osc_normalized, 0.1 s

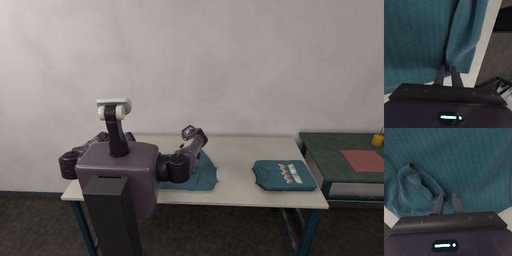R 623 -243 34, -5 0 -100, 97 -25 -5, 20. L 509 231 25, -48 -1 -88, -88 -1 48, 16. Base. Camera -724 -360 1123, 86 8 -50, 8 -100 -3

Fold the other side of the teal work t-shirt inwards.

[0.012, 0.001, 0.001, -0.002, -0.004, 0.000, 0.63, 0.015, 0.001, 0.007, 0.007, -0.080, -0.007, 0.71, 0.000, 0.000, 0.000]
